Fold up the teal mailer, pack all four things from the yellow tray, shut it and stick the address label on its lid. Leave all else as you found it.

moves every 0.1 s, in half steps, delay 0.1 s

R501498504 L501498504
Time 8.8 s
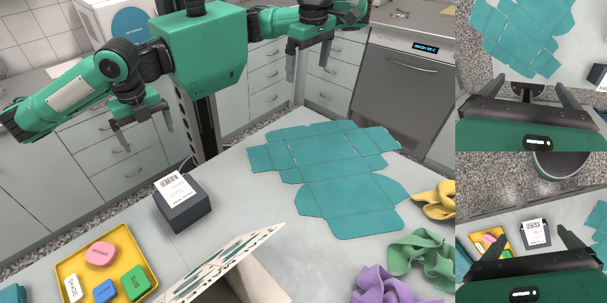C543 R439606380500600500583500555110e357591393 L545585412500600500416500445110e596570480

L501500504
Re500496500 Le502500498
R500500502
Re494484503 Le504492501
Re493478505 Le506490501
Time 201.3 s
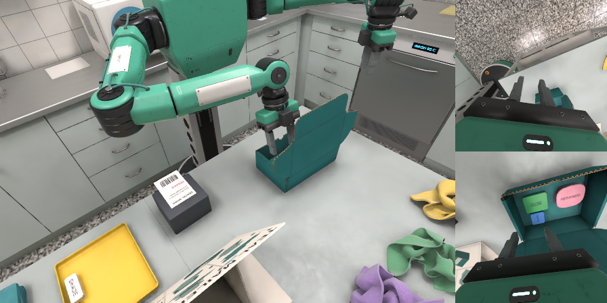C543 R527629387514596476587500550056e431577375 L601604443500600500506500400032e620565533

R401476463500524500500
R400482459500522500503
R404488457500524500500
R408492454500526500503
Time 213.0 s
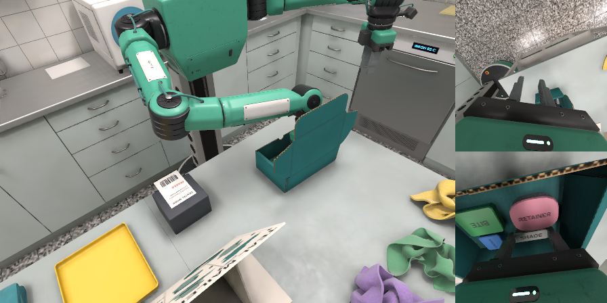C543 R554655395515596477584500554069e456589384 L601604444500600500506500400032e620566533

R496500501500500500500
hold
R498500500500500500514
R498500500500500500509
hold
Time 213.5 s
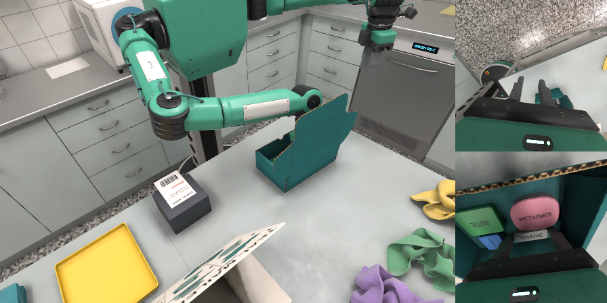C543 R554655395515596477584500555083e456589384 L601604443500600500506500400032e620566533

hold
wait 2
R496494501
R496480501
R494460503
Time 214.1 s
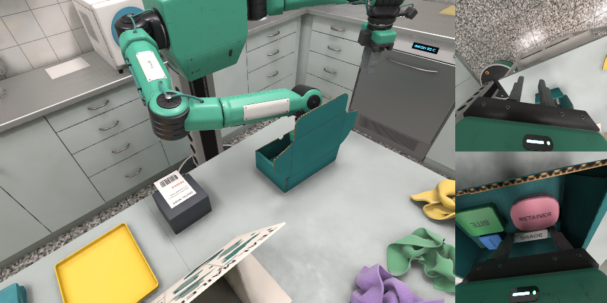C543 R553654395515596477584500555078e456589384 L601604443500600500506500400032e620566533

R491436509500502500500
R486418514502504500503
R473412519502508500500
R458418517502512502492
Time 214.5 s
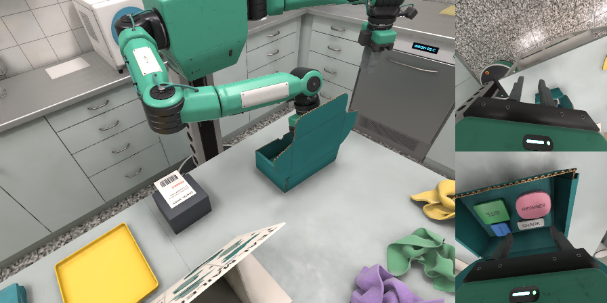C543 R551640397515596477585499553081e455583382 L601604444500600500506500400032e620566533

R451430508505520503500
R451444498507526503500
R469468497504518501500
R488490498502508502500
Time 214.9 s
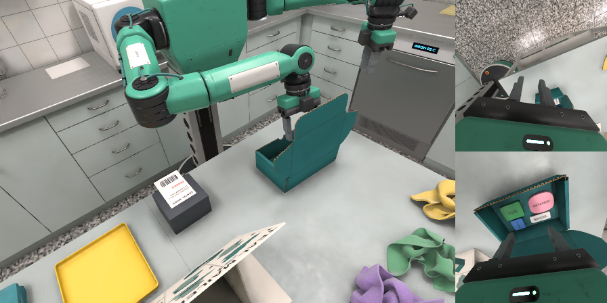C543 R542626398510597478592499540072e449575379 L601604443500600500506500400032e620566533

hold
hold
hold
hold
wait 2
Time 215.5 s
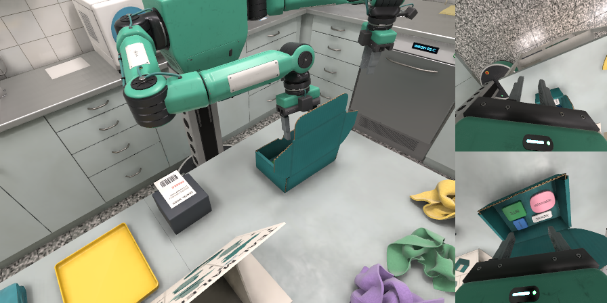C543 R542626398509597479592500538072e449575379 L601604443500600500506500400032e620566533

R494498499
hold
hold
hold
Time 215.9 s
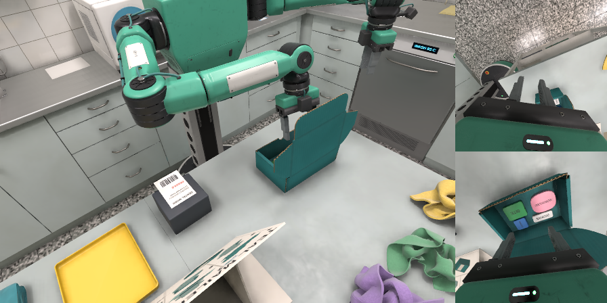C543 R541626398509597479592500538072e448575379 L601604443500600500506500400032e620566533

R474482492502514500495 L495496493500496500500
R449466484506530501490 L491494483500494500500
R440462479509536503500 L485492470500490500500
R442466479509536503496 L482492464500488498500
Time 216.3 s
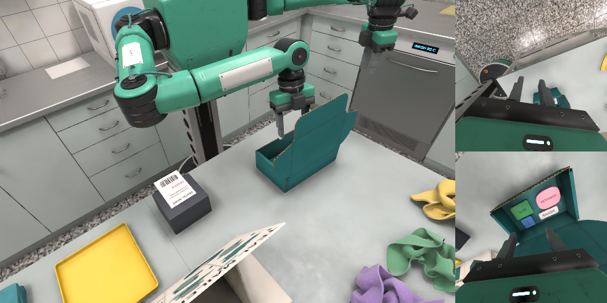C543 R535622395506598481597499525062e444574378 L600604441500600500509500400032e620566531

R450468478508536501500 L480494461500486498500
R455468475508536501496 L480496461500486500504
R459468474508536501500 L480496461500486500500
R463468471508534499496 L480496463500486500500
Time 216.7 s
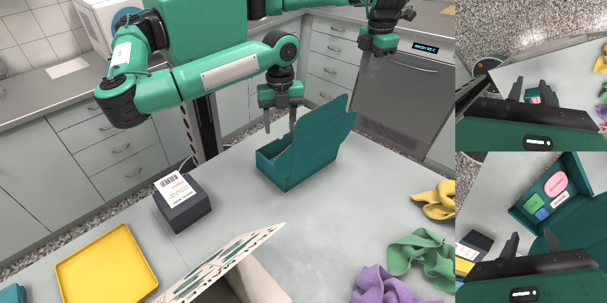C543 R524615390501599486600499498054e435571376 L597603432500600500519500402036e618565522

R467468469508534499500 L478496463500486500497
R470468466508536499496e473484496 L478496461500486500500e492500473
R475472468508536499500e477482498 L478498461498484500500
R479476469508536497496 L478498461498484500500
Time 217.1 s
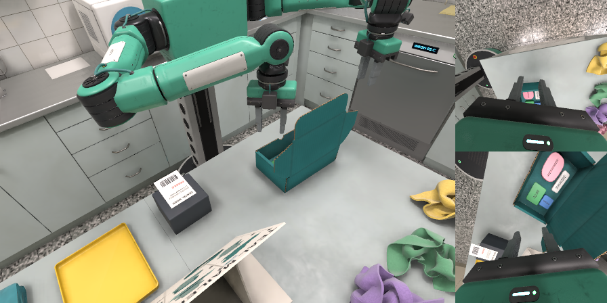C543 R518608383499600492596499471046e428569374 L592603424500600500530500405033e616564513

R485480472508536497500 L478496461496486503500
R492486473508536499500 L478498463495486505500
R498492476508534497500 L476500463495486507504
R504496477507534493495 L476500463495486507500
